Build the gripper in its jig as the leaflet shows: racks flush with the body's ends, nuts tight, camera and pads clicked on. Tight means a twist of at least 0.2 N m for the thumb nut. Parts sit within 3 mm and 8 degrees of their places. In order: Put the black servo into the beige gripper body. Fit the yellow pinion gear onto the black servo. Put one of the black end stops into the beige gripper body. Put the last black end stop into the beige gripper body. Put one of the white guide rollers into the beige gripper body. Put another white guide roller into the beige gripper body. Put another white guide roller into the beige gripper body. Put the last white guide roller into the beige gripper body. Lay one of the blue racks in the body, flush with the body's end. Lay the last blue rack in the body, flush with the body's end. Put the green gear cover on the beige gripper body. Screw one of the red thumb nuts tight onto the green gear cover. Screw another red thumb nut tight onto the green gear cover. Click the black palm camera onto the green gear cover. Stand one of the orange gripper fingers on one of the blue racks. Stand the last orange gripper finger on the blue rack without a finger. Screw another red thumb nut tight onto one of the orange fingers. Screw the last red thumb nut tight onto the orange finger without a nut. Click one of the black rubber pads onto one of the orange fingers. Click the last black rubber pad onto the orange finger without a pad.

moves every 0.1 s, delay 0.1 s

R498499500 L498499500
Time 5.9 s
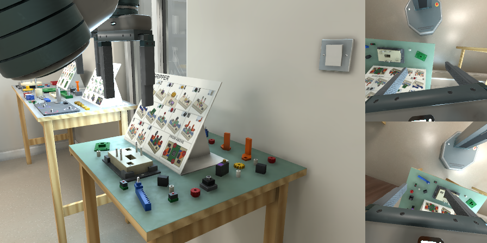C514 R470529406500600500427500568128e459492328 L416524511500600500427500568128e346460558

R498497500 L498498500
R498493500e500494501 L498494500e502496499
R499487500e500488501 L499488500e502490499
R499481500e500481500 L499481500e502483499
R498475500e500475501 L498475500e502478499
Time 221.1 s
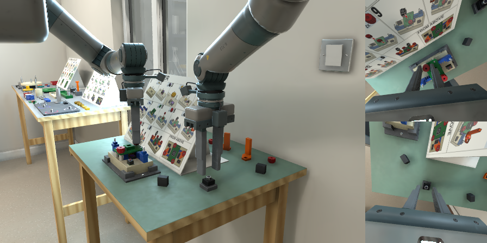C514 R517579424500600500580500560040e538468354 L463573468499600500514500401024e422511542

L499499500500556499500
L499499500500565499500
L499499500500569500500
L499499501500570500500
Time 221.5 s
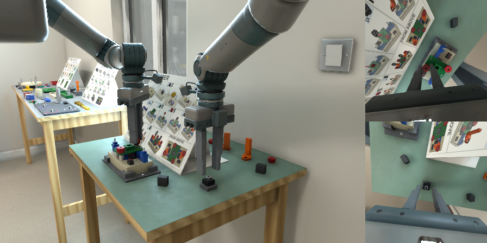C514 R517579424500600500580500560040e538468354 L463573468500600500453500412024e428502545

L499499501500570500500e523463506
L499499501500570500500
L499499501500570500500
L499499501500570500500
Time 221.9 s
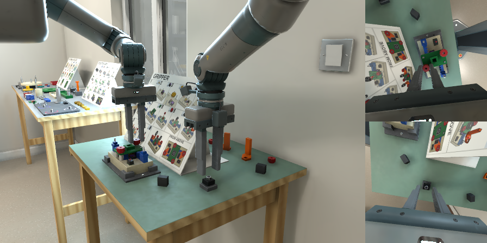C514 R517579424500600500580500560040e538468354 L463573468500600500404500473024e436490546

L499499500500570500500
L499499500500570499500e522464496
L499499500500570499500
L499499500500570499500
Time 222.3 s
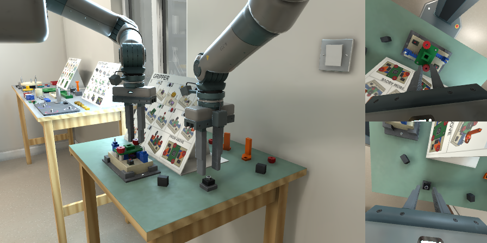C514 R517579424500600500580500560040e538468354 L463573468500600500414500551024e443478546

L499499500501570500500
L499499500501570500500
L499499501501570500500
L499499501500570500500e520464486
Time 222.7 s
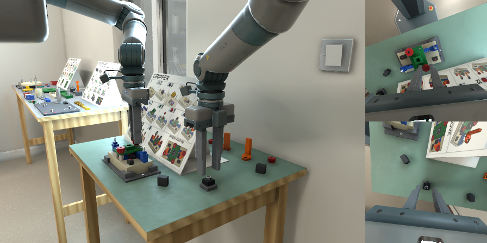C514 R517579424500600500580500560040e538468354 L463573468500600500478500597024e449468542

L499499501500570500500
L499498501500570500500
L499498501500568499500
L498498501500559499500e516471480
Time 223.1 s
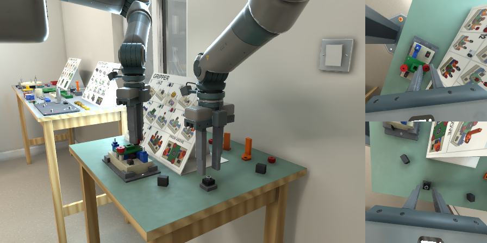C514 R517579424500600500580500560040e538468354 L463573468499600499555501584024e456456537

L498498501500546499500
L499498501501528500500
L499498500501514500500
hold
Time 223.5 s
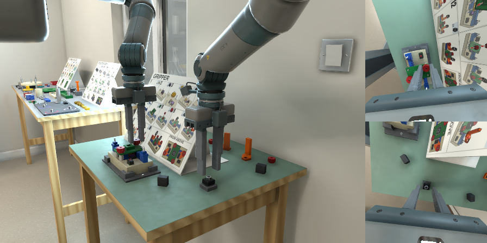C514 R517579424499600500580500560040e538468354 L463573468499600499588501547024e459450532

hold
hold
hold
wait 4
L499498500500489499510
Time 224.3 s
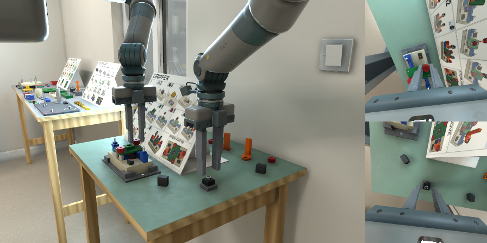C514 R517579424500600500580500560040e538468354 L463573468499600500589501545024e460450532

L499498500500476499506
L499498500500457499500e480534525
L498499500500444500500
L498500501500435500500
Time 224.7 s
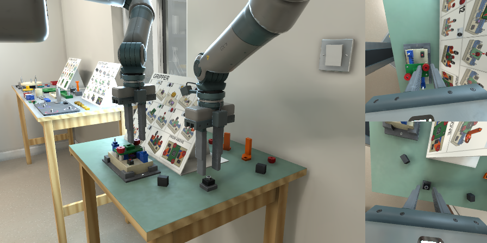C514 R517579424499600500580500560040e538468354 L463572467500600500565500576030e455458538

L498499501500432500500
L498500501500430499500
L498500500500430499500
L498500500500430499500
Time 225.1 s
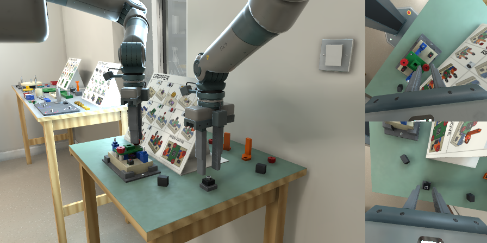C514 R517579424500600500580500560040e538468354 L463572468500600500491500600030e448470543

L499499500500430500500
L499499501500430500500
L499500501500430500500
L499500501500430499500e480532503
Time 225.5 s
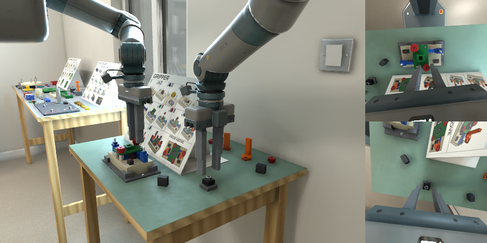C514 R517579424500600500580500560040e538468354 L463572468500600500422500562030e440482546

L498500500500430499500
L498499500500430499500
L498500500500430500500
L499500500500432500500e481529496
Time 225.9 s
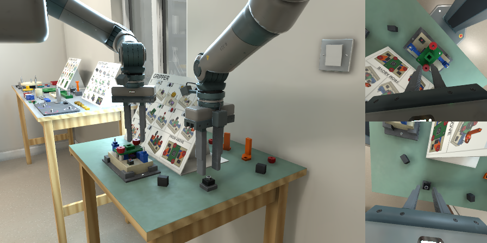C514 R517579424500600500580500560040e538468354 L463572468500600500401500486030e434493546

L499500501500434500500e485523496
L499499500501434499500
L498499500501433500500
L498499499500431500500
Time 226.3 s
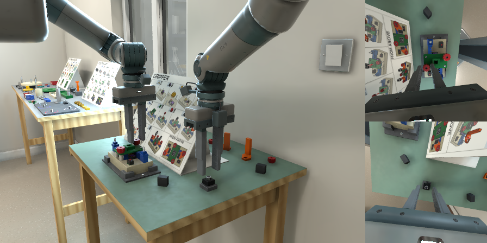C514 R517579424499600500580500560040e538468354 L463572468499600500438500421030e428502545

L499500500500431500500
L498500501501439499500
L498500501501451499500
L498499501501468499500
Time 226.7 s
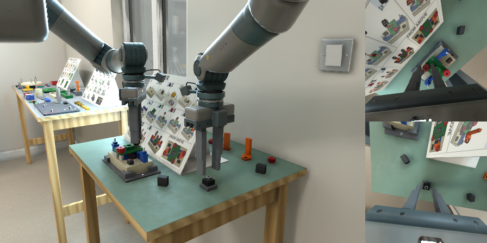C514 R517579424500600500580500560040e538468354 L463572468499600500506500400030e421512541

L499499500500484500491
L499499500500503500500
L499500500500519500500e509487506
L499500500500538500500
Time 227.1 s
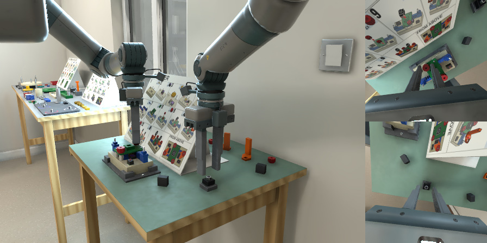C514 R517579424500600500580500560040e538468354 L463572468500600500512500401030e421513541

L499499500500553500500
L499499500500564500500
L499499500500568500500
L499499500500570500500
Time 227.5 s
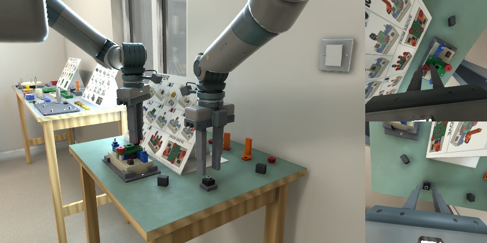C514 R517579424500600500580500560040e538468354 L463573468500600501448500415024e427503544

L499499500500570500500
L499499500500570500500
L499499500500570500500
L499498500500570500500
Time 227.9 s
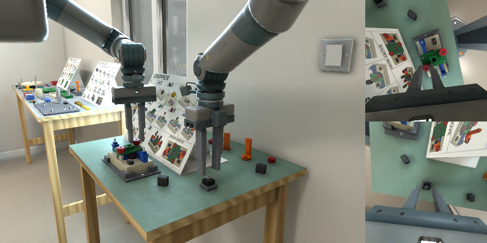C514 R517579424500600500580500560040e538468354 L463573468500600500402500479024e434493546

L499498500500570500500e522463501
L499498500500570500500
L499498501500570500500
L499498501500570500500
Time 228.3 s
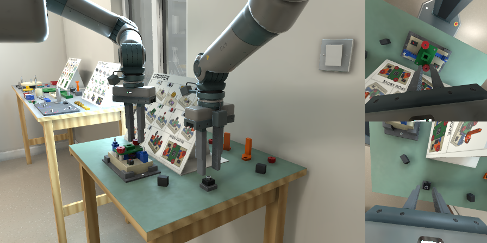C514 R517579424500600500580500560040e538468354 L463573468500600500417500556024e441481546

L499498500500570500500
L499498500500570500500e521464491
L499498500500570500500
L499498500500570499500
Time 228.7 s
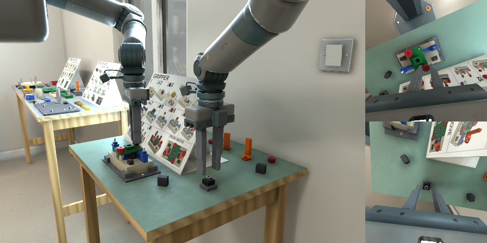C514 R517579424500600500580500560040e538468354 L463573468500600500483500599024e448470543

L499498500500570499500
L499498500500570499500e520463484
L499498500500570500500
L499498500501561500500
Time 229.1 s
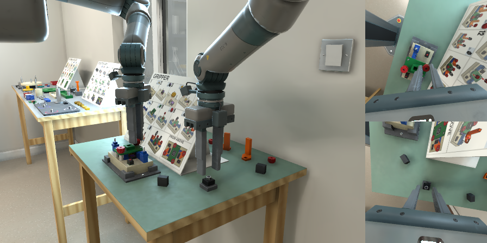C514 R517579424500600500580500560040e538468354 L463573468500600499560501580024e455458538

L499498500501549500500
L499498500500532500500
hold
hold
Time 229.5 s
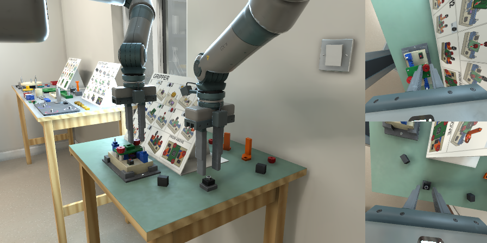C514 R517579424500600500580500560040e538468354 L463573468499600500589501546024e458452534

hold
hold
L499498500500489499510
L499498500500476499505
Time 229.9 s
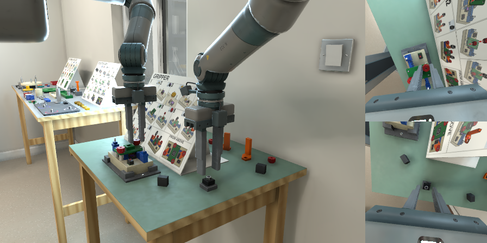C514 R517579424500600500580500560040e538468354 L463573468500600500588500547034e458452534

L498499501500458500500
L498500501500444500500
L498500501500435500500e483530517
L498500500500431500500
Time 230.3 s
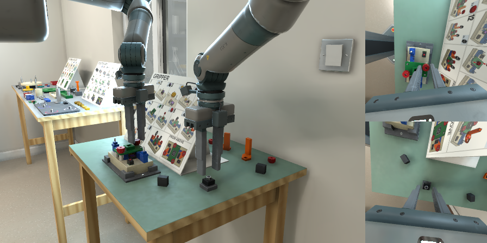C514 R517579424500600500580500560040e538468354 L463572468500600500549500587029e453460539

L498499500500430500500
L498499500500430500500
L499499501500430500500
L499500501500430499500
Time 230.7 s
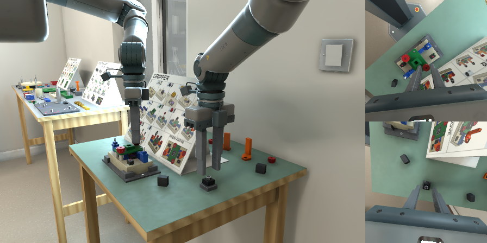C514 R517579424500600500580500560040e538468354 L463572468500600500471500596029e447471544

L499500501500430499500
L498500500500430500500e481532505
L498500500500430500500
L499499500500430500500
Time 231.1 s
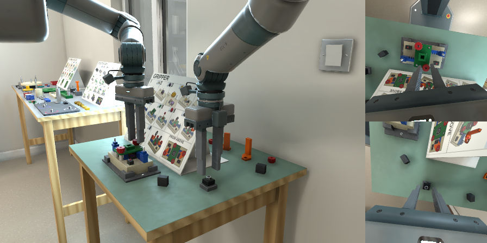C514 R517579424500600500580500560040e538468354 L463572468500600500411500545029e440483546

L499499500501430500500
L499499501501430500500
L499500500501430499500
L498500500500430499500
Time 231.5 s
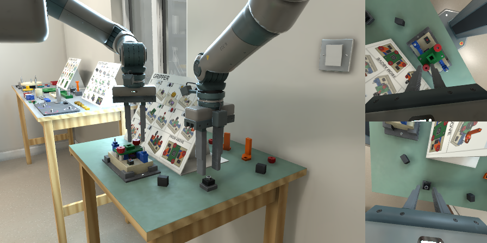C514 R517579424500600500580500560040e538468354 L463572468499600500406500467029e433494546

L498500500500430499500
L498500501500430499500
L498500500501430500500e480531491
L499500501501432500500
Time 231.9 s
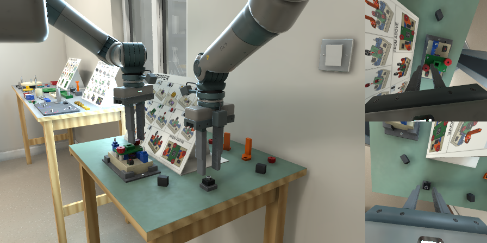C514 R517579424500600500580500560040e538468354 L463572468500600500459500409029e426506544

L499499500501441500500
L499499500500454500500
L498499500500472499500
L498500501500488499491
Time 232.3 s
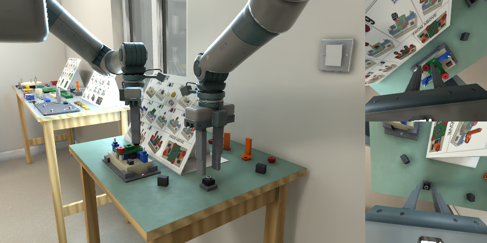C514 R517579424500600500580500560040e538468354 L463572468499600500516500401029e421513540

L499500501501506499500
L499500501500523500500
L499500500500542500500
L499500500500556500500
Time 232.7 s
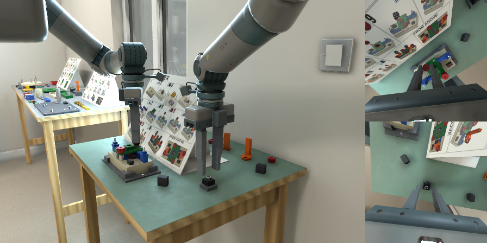C514 R517579424500600500580500560040e538468354 L463572468500600500497500400024e422511542

L499500500500565500500
L499500500500569500500
L499499500500570500500
L499499500500570500500
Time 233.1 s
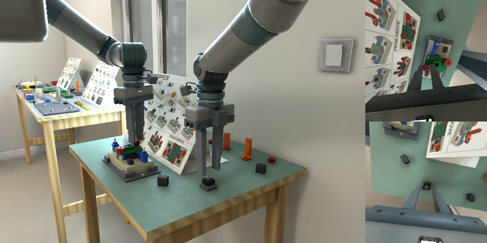C514 R517579424500600500580500560040e538468354 L463572468500600500429500430024e429500545

L499499500500570500500e523463506
L499499500500570500500
L499499500500570500500
L499499500500570500500
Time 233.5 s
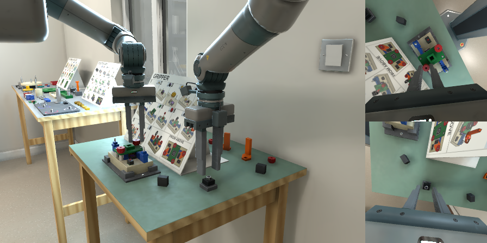C514 R517579424500600500580500560040e538468354 L463572468500600500400500503024e437489546

L499499500500570500500
L499499500500570500500e521464497
L499499500500570500500
L499499500500570500500
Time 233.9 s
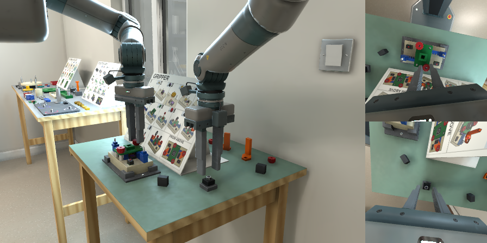C514 R517579424500600500580500560040e538468354 L463572468500600500433500574024e444477545

L499499500500570500500
L499499500500570500500
L499499500500570499500e520465487
L499499500500570499500
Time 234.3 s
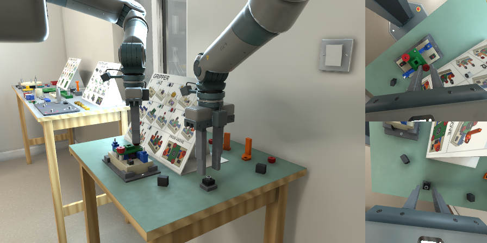C514 R517579424500600500580500560040e538468354 L463573468500600500507500600024e450466542

L499499500500570499500
L499499500500568500500
L499499500501559500500
L499499501501546500500
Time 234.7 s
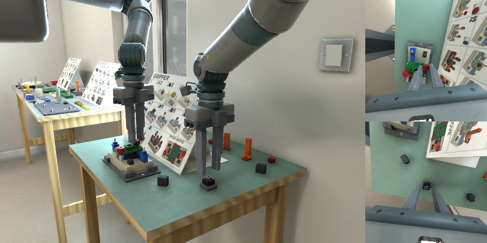C514 R517579424500600500580500560040e538468354 L463573468500600499575501566024e456455536

L499498501500529499500
hold
hold
hold
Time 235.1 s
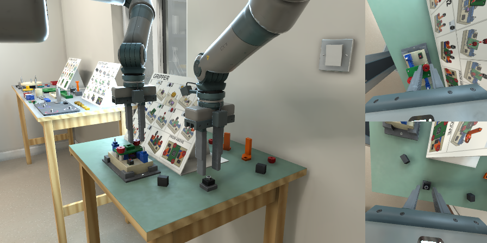C514 R517579424500600500580500560040e538468354 L463573468500600499589500545024e458452534

hold
L499499500501489500510
L499499500501476500506e496507506
L498499500500458500500
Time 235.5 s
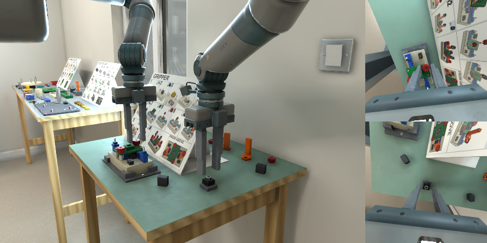C514 R517579424500600500580500560040e538468354 L463572468500600500584500554030e458453535

L498499500500444500500
L498500501500435500500
L498499500500431500500
L498500500500430500500
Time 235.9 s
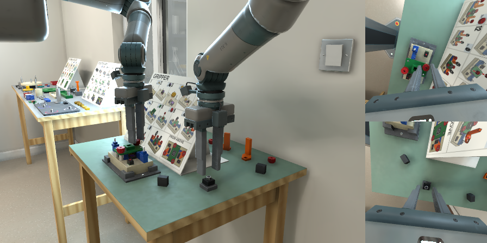C514 R517579424500600500580500560040e538468354 L463572468500600500531500595030e452463540

L499500500500430499500
L499500500500430499500e481533511
L499499501500430499500
L498499500500430500500
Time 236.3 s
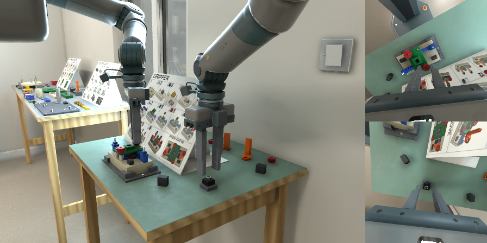C514 R517579424500600500580500560040e538468354 L463572468500600500453500588030e445474545

L498499501500430500500
L498500500500430500500
L499500501500430500500
L499500500500430500500
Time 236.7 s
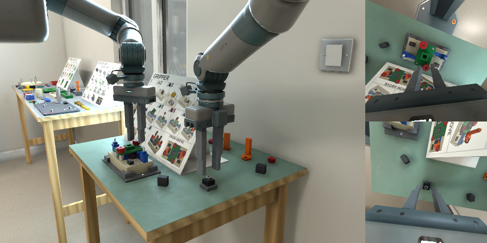C514 R517579424500600500580500560040e538468354 L463572468500600500404500526030e438486546

L499500501500430499500e480531499
L499500500501430499500
L499499500501430499500
L498499500500430500500
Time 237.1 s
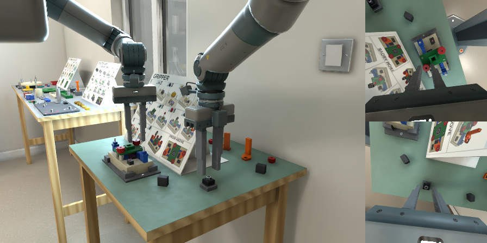C514 R517579424500600500580500560040e538468354 L463572468500600500414500449030e432497546

L498500500500430500500
L498500501500430500500
L499500501501432500500
L499500501501441500500
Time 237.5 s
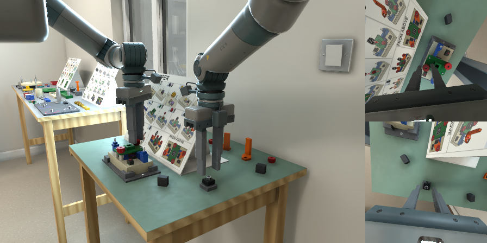C514 R517579424500600500580500560040e538468354 L463572468499600500478499403030e424508543

L498500500501454499500
L498499500501471499500
L498499500500488499491
L499499500500506500500
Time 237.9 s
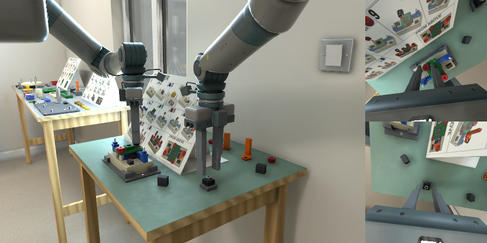C514 R517579424500600500580500560040e538468354 L463572468500600500519500402025e420514540

L499500500500523500500
L499500500500542500500
L499500500500556500500
L499499500500565500500e523465513
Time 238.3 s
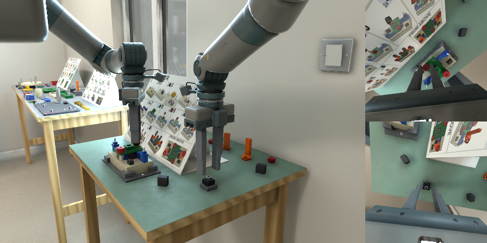C514 R517579424500600500580500560040e538468354 L463572468500600500481500402024e424509542

L499499500500569500500
L499499500500570500500
L499499500500570500500
L499499500500570500500
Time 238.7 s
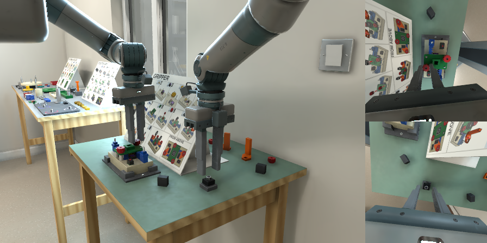C514 R517579424500600500580500560040e538468354 L463572468500600500416500445024e431497545

L499499500500570500500
L499499500500570500500
L499499500500570500500e521463501
L499499500500570500500
